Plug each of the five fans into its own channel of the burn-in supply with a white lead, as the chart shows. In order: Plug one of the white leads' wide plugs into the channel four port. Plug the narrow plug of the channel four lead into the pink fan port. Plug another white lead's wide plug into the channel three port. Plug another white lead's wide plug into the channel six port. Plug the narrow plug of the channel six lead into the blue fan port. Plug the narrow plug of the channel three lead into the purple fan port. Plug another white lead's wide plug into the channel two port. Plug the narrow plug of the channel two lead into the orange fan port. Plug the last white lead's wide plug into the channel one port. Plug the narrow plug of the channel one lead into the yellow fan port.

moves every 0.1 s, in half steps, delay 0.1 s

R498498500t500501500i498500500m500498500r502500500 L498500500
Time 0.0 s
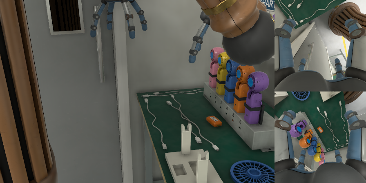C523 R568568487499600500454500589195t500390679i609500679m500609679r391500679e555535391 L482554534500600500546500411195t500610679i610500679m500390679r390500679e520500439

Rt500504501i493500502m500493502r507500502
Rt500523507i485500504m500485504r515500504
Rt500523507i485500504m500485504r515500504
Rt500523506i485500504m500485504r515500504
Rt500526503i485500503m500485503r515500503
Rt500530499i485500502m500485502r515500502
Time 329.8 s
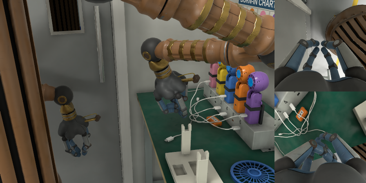C523 R540627495539591511413541473000t500535615i510500679m499493639r490500679e583545413 L432683519513599509582494443015t500518679i518500678m500482679r483500678e328574494

R494490555500502500500t500500507
R490486579500506498500
R488484596502506498500
R487482602502506498500
R489482604502506496500t500499505
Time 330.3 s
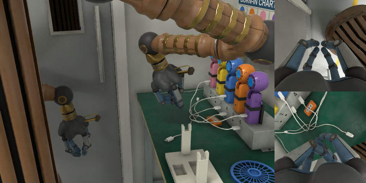C523 R538625512540591510412541476000t500535615i510500679m499493640r490500679e579546429 L432683519513599509582494443015t500518679i518500678m500482679r483500678e328574493

R493486605502506496500
R499492605504506496500
R509500604503508494500
R519508603505508493500t500499506
R527514600505510491500t500499507e450488574
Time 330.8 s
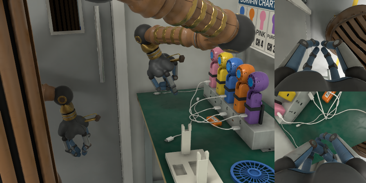C523 R537623542544590506412544482000t500535615i510500679m499493639r490500679e567545454 L432683519513599509582494443015t500518679i518500678m500482679r483500678e328574493

R536520597505512489500e444488574
R544526592505510489500e441494567
R553532581505508491500
R564538554505506493500t500499505
R569542529504504496500t500499504
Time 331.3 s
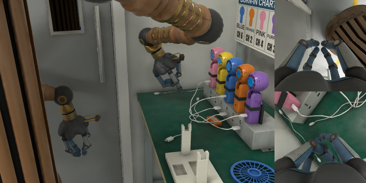C523 R548630568551586502414551492000t500535615i510500679m499493640r490500679e550543473 L432683519513599509582494443015t500518679i518500678m500482679r483500678e328575493

R564536511504502498500
R549526503t500499505
R528512499t500499506
Rt500500507
hold
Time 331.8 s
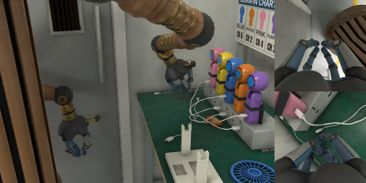C523 R562638573553585502415553495000t500535614i510500679m499493639r490500679e546545475 L432683519513599509582494443015t500518679i518500678m500482679r483500678e328575493

hold
R518508498
R534514496t500499505
R538514496
R532512497
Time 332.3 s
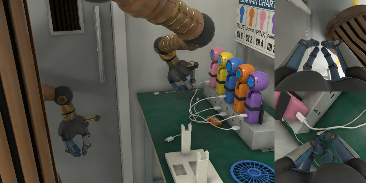C523 R566640573553585502415553495000t500535615i510500679m499493640r490500679e546546474 L432683519513599509582494443015t500518679i518500678m500482679r483500678e328574493

R522512498
R510510497t500499506
R502510498t500499507
R500510498
R500508496
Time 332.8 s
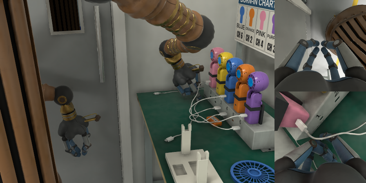C523 R571644573553585502415553495000t500535615i510500679m499493639r491499678e546547474 L432683519513599509582494443015t500518679i518500678m500482679r483500678e328574493

R497506494r497504502
R491506495500500502500t500499505r495507503
R482506498498498504500t500499504i499502499r493510504e495496507
R466504502499496506500i498503499r493510504
R448504506499494508500t500499505i497505499r491510505
